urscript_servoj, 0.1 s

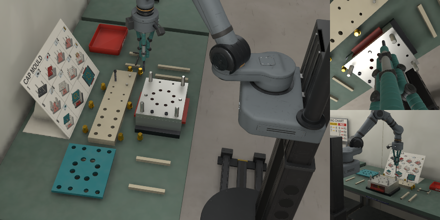R joints -10 42 31 101 -14 54 -51, 536 -172 232, 1 0 -100, 7 -100 0, 12. Torso joints 875. Base. Camera 275 1214 1304, 9 -71 -70, -99 -16 4
servoj([-0.1705, 0.7297, 0.5483, 1.7691, -0.2420, 0.9494, -0.8893])
rq_move(231)
set_torso([0.875])
set_base([0.000, 0.000, 0.0000])

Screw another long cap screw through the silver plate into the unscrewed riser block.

servoj([-0.1161, 0.7382, 0.4324, 1.9386, -0.2355, 0.8986, -1.2891])
rq_move(237)
set_base([0.000, 0.000, -0.0001])
